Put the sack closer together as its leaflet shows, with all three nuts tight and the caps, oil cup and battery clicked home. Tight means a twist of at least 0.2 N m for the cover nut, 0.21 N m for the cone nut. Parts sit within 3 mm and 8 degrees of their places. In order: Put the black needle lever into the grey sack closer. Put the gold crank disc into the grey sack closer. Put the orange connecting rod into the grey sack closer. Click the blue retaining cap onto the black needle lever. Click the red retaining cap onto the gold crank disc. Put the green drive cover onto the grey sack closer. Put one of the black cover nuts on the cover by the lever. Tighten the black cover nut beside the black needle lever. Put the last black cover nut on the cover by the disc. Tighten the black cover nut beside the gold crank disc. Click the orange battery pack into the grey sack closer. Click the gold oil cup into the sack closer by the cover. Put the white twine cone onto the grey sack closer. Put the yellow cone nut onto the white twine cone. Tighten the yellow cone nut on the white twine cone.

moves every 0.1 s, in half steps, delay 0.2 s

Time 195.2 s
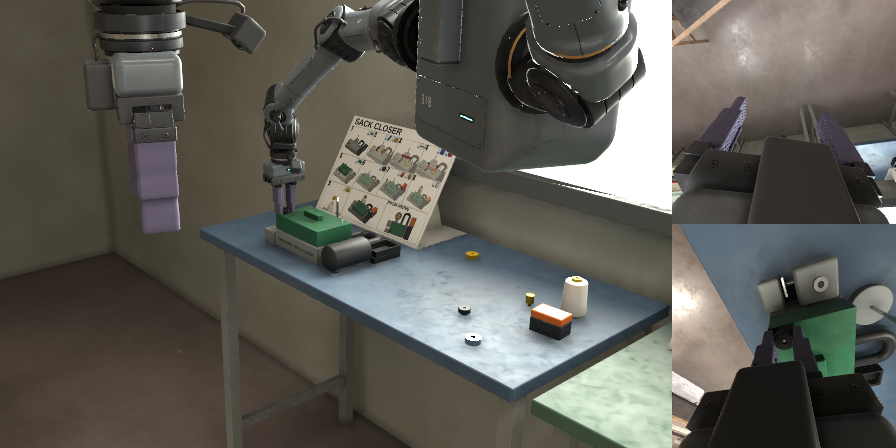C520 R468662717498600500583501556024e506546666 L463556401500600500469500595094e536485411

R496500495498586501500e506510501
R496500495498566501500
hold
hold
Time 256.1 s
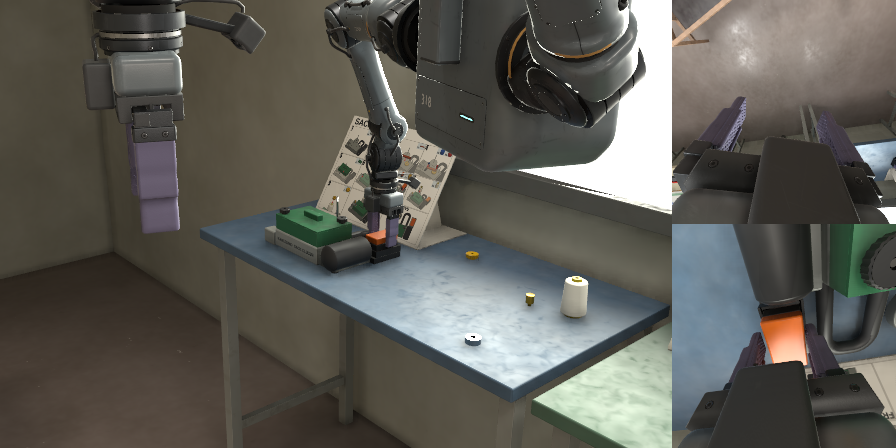C520 R528674696500600498437501578054e508538667 L463556401500600500469500595094e536485411

R552476453497510502500
R569492439495514504500
R579506429497518505500
R579512426497518505500
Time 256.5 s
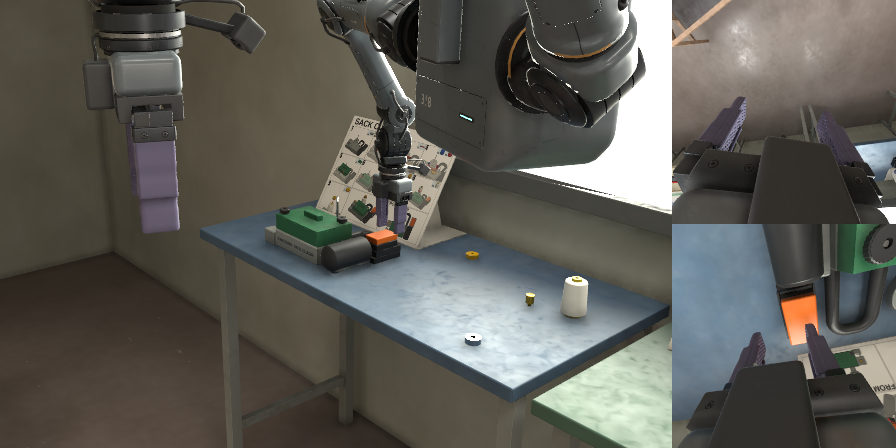C520 R535665690500600498440501580054e505532666 L463556401500600500469500595094e536485411

R581514425495518507500
R581514428496520508500
R582514429496522508500
R580512431496522508500
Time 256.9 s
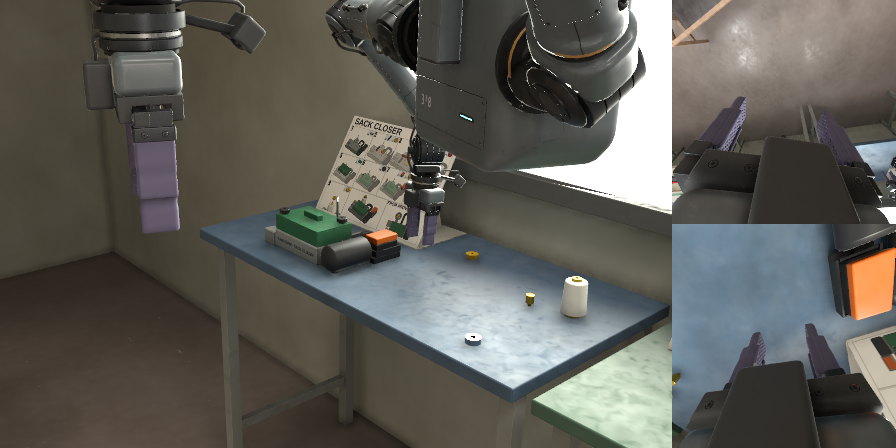C520 R552666675495600495452501587054e511539668 L463556401500600500469500595094e536485411

R580510431498520507500
R579510432498520507500
R582512432498520507500e574566490
R583512431498520507500
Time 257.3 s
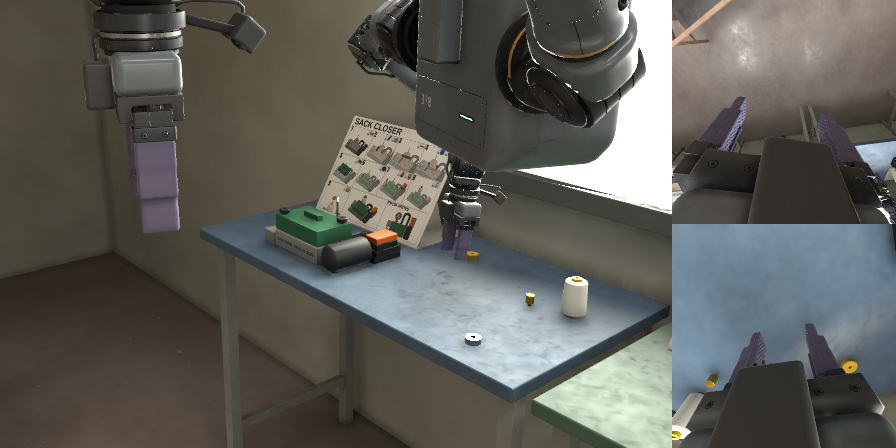C520 R569669659488599495466501594054e523552669 L463556401500600500469500595094e536485411

R579512429498520507500
R577508433498518507500
R571508438499516506500
R563508442499512506500
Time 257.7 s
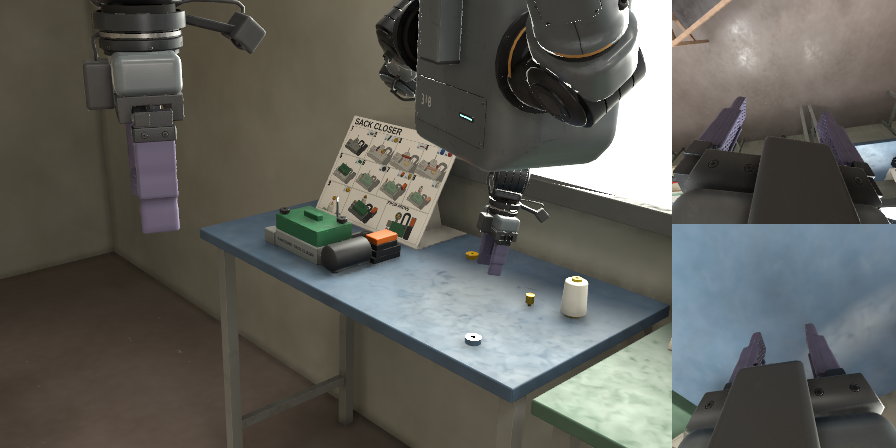C520 R587671644483598495481501598054e541566665 L463556401500600500469500595094e536485411

R549510453501510504500
R537508466500508503500
R519506482
hold
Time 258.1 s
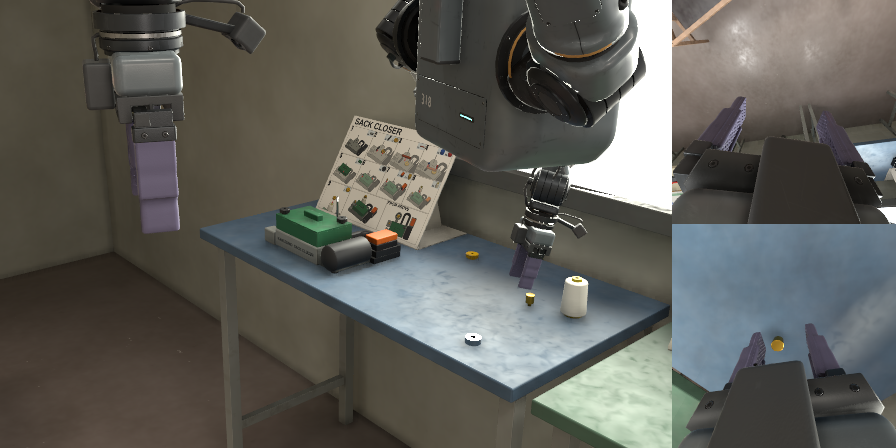C520 R601673631478598497491501600054e558573658 L463556401500600500469500595094e536485411

hold
hold
R500500500500500500486
hold
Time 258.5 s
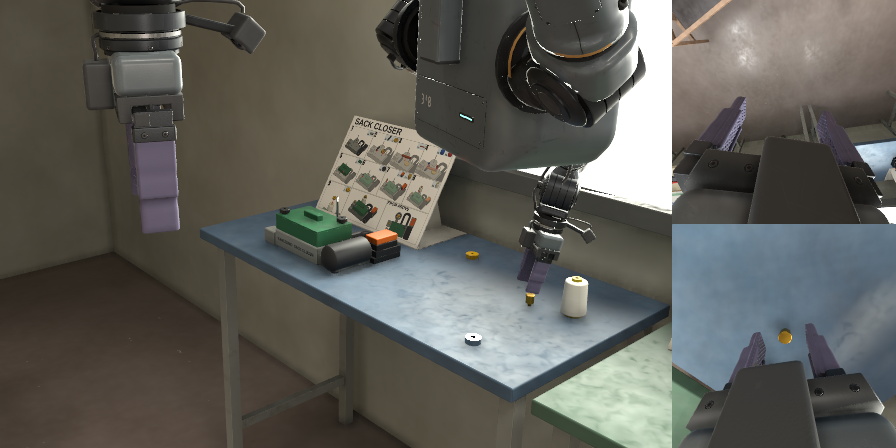C520 R603674629478597497493501600054e561574657 L463556401500600500469500595094e536485411

hold
hold
hold
hold
R502502499
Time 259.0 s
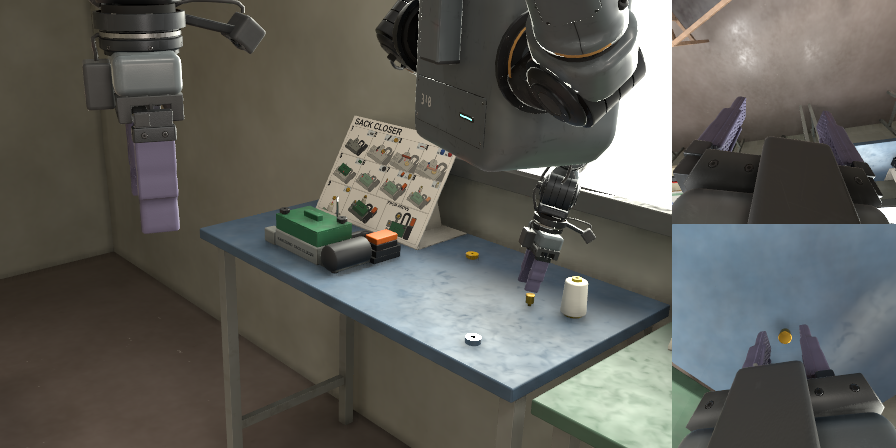C520 R603674629478597497493501600040e561574657 L463556401500600500469500595094e536485411

R502516499
R503532498
R502536499
R500530500
R498516501
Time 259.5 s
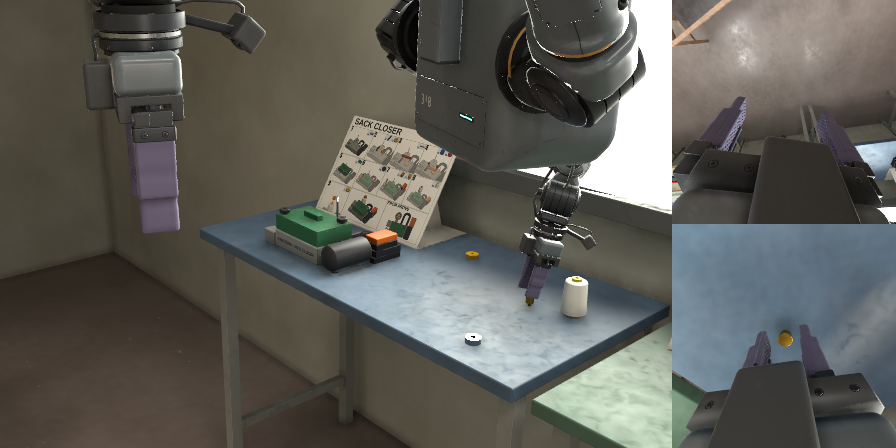C520 R604678629477597497493502600040e562576655 L463556401500600500469500595094e536485411

hold
R501500502
hold
R502500499500500500460
hold
